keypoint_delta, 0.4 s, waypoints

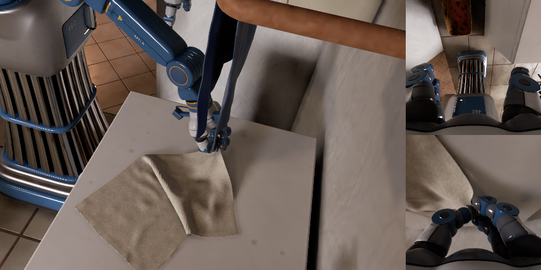R 105 734 639, 39 90 -22, 52 -2 85, 0, tips 0 -6 111, 16 8 114, -16 8 114. L -16 612 1010, 0 100 0, -25 0 -97, 115, tips 0 72 116, 15 -71 117, -15 -71 117. Camera 1636, 8 74 67, 99 -10 0

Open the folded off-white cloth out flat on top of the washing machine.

R508499553466515526452518531t500503498i499498499m502497498 L500500500
